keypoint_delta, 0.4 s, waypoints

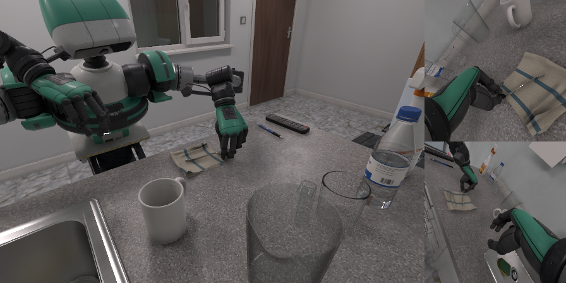R -269 223 466, 19 98 -6, 94 -20 -28, 26, tips 15 26 124, 24 67 126, 6 67 125, -10 41 66, -21 39 59. L 32 355 560, 0 100 1, -27 -1 96, 1, tips 15 -32 124, 24 -47 125, 6 -48 125, -10 -40 59, -21 -40 53. Camera 1282, -1 49 87, 100 2 0

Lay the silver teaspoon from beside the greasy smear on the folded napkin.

R499500500506499498498500501t500500500r500500499l500500500 L500479500501501496499501505t500493498i499504499m500504498r499499499l500499499
